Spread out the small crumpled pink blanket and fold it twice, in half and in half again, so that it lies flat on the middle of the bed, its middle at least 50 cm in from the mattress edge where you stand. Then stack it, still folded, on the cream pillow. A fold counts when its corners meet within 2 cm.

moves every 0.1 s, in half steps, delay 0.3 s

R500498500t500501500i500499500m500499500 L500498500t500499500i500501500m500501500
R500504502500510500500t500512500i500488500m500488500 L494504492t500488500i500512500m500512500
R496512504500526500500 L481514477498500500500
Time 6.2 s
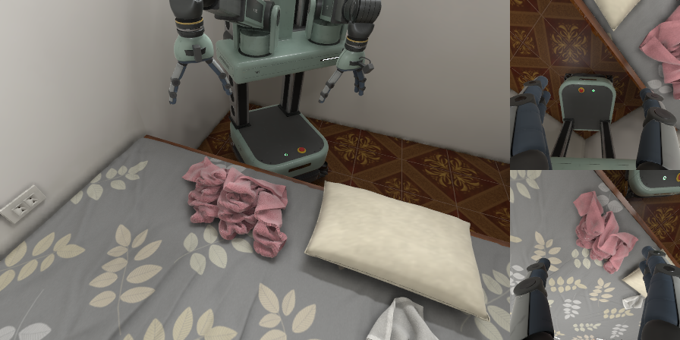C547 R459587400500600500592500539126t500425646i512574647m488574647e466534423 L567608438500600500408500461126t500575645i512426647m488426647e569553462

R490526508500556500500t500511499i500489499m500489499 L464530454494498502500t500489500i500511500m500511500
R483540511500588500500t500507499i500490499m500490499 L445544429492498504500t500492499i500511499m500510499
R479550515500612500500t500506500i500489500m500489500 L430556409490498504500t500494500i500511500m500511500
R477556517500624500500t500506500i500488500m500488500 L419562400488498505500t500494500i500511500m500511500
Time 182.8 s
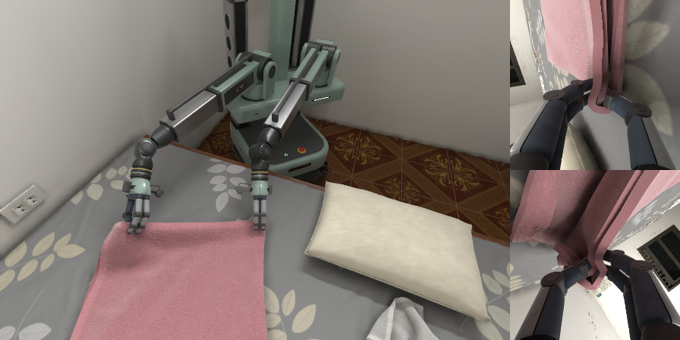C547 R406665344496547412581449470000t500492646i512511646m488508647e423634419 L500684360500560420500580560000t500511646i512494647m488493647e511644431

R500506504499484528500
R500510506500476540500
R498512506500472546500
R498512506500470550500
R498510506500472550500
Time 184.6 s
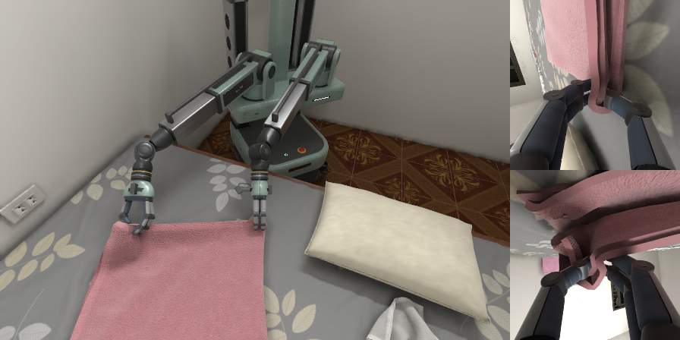C547 R406670346500547411600493496001t500492646i512513647m488508647e420638421 L500684360500560420500580560000t500511646i512494647m488493647e511644431

R492500500495542430500
R494502502497542430500
R492502502497540430500
R492502500497540432500
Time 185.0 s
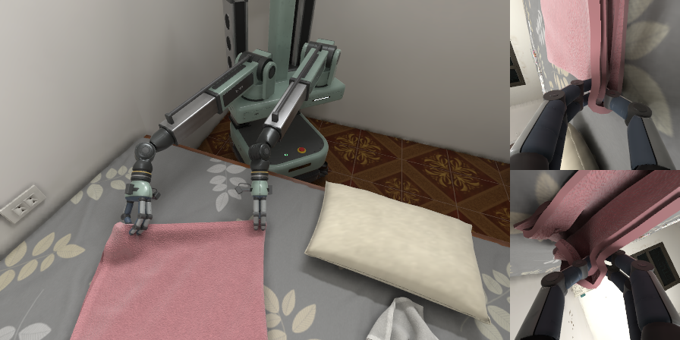C547 R404670346497545411587457475002t500492646i512513647m488509648e421640421 L500684360500560420500580560000t500511646i512494647m488493647e511644431

R488502501496532448500i500497499
R486500501496524464500
R482500499495516476500t500505498
R482500499495514482500
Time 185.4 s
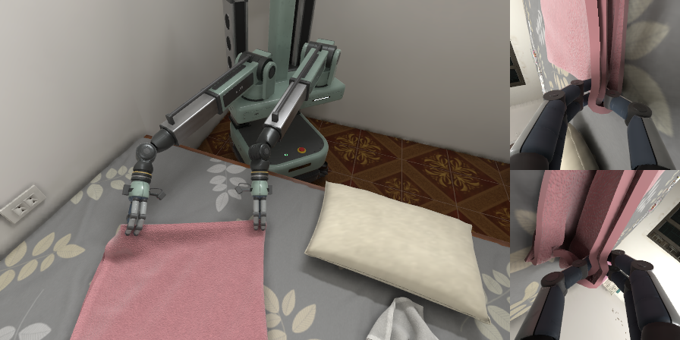C547 R403671347494545411554427459002t500492646i512512647m488509648e421640421 L500684360500560420500580560000t500511646i512494647m488493647e511644431

R482500499497512486500
R484500499498510490500
R488498501498506494500
hold
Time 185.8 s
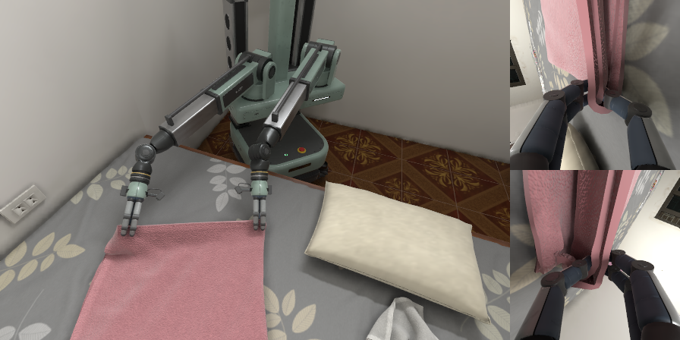C547 R400672346492544411538418456003t500492646i512513647m488509648e420641421 L500684360500560420500580560000t500511646i512494647m488493647e511644431

hold
R494496500
hold
hold
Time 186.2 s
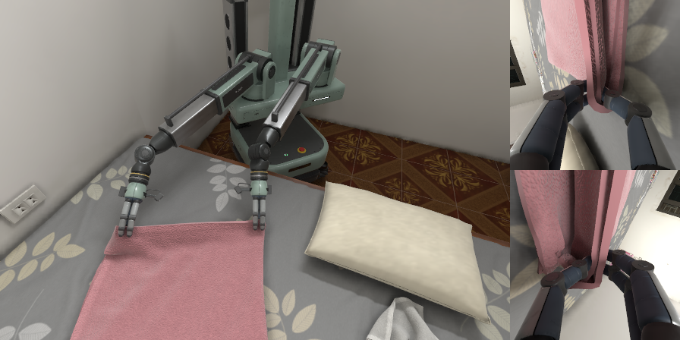C547 R399672346491544410533416456003t500491647i512514647m488510648e419642421 L499684360500560420500580560000t500511646i512494647m488493647e511644431

R498494500500496510500t500508497i500494498m500491497
R502490502503490522500t500511495i500491497m500489496
R510486502506478540500t500512494m500488495
R516482503507470556500i500491496
R518482503507462568500
R520482505507460572500
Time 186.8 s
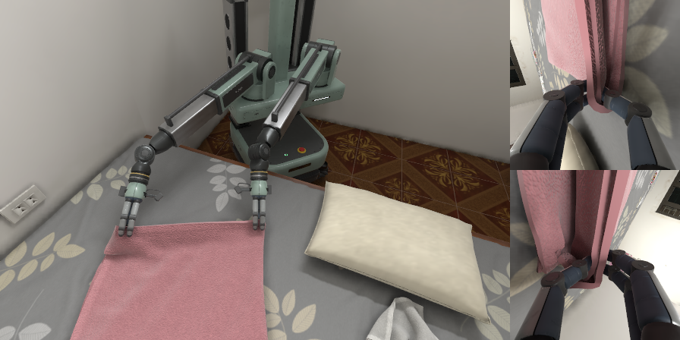C547 R399672346491544411538418456003t500492646i512513647m488509648e419642421 L499684360500560420500580560000t500511646i512494647m488493647e511644431

R516486509508458574500
R515492513508458574500
R511496516507458572500i500491497
R507500518505460570500
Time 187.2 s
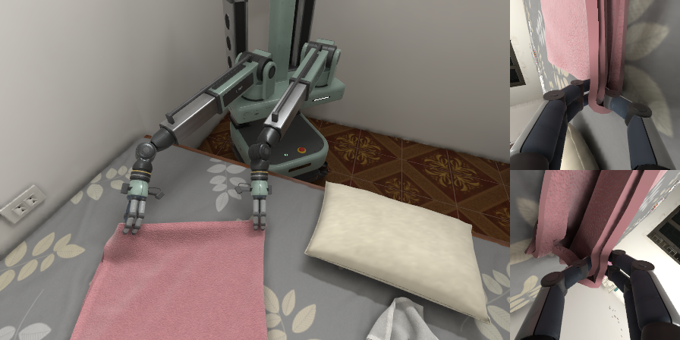C547 R402669347493545411575443466001t500492646i512513647m488509648e421639422 L500684360500560420500580560000t500511646i512494647m488493647e511644431

R505500516505466558500
R505500512504474544500
R502498508503484528500
hold
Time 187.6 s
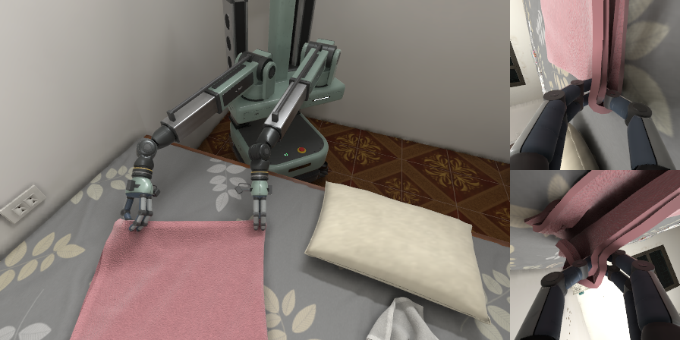C547 R404669350496546411597481486001t500493646i512513647m488508647e421638424 L500684360500560420500580560000t500511646i512494647m488493647e511644431

hold
hold
hold
R500502502500498502500
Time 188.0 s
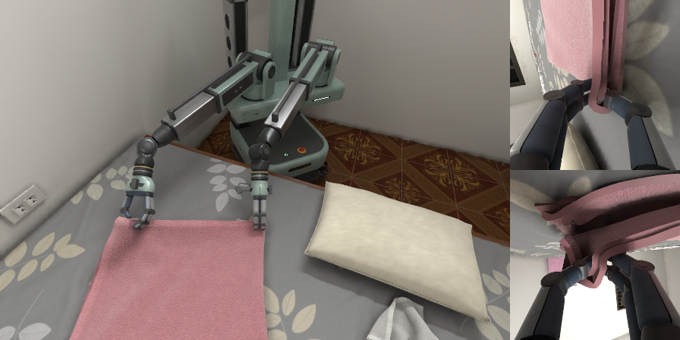C547 R404670351497547412600497495001t500493646i512514647m488508647e421638425 L500684360500560420500580560000t500511646i512494647m488493647e511644431

R496508502500498504500
R492518504500496508500
R488524505500496510500
R490528506500496506500
R490528506500500500500
